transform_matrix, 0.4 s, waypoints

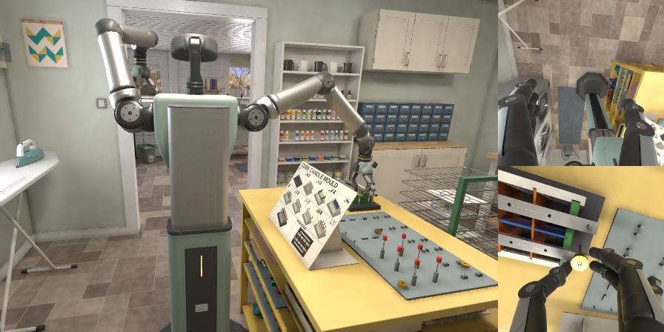R 90 -807 949, 0 0 -100, -95 -33 0, 26, tips 0 -23 145, 23 21 147, 0 21 147, -23 102 129. L 509 225 1363, 0 0 -100, 0 -100 0, 126, tips 0 76 145, 23 -74 147, 0 -74 147, -23 -74 147. Base. Camera -1123 62 1432, 94 -23 -26, -23 -97 3
right matrix: 0.325 -0.946 -0.001 0.090 -0.946 -0.325 -0.003 -0.807 0.003 0.002 -1.000 0.949; gripper: 0.026; thumb: 0.000 -0.023 0.145; index: 0.023 0.021 0.147; middle: 0.000 0.021 0.147; ring: -0.023 0.102 0.129
left matrix: 1.000 -0.001 0.000 0.509 -0.001 -1.000 0.001 0.225 0.000 -0.001 -1.000 1.363; gripper: 0.126; thumb: 0.000 0.076 0.145; index: 0.023 -0.074 0.147; middle: 0.000 -0.074 0.147; ring: -0.023 -0.074 0.147
base: 0.000 0.000 0.000

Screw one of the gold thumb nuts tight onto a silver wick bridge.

right matrix: 0.324 -0.946 -0.001 0.090 -0.946 -0.324 -0.003 -0.807 0.002 0.002 -1.000 0.949; gripper: 0.004; thumb: 0.000 -0.013 0.142; index: 0.023 0.013 0.145; middle: 0.000 0.013 0.145; ring: -0.023 0.096 0.134
left matrix: 1.000 -0.001 -0.001 0.509 -0.001 -1.000 0.002 0.225 -0.001 -0.002 -1.000 1.363
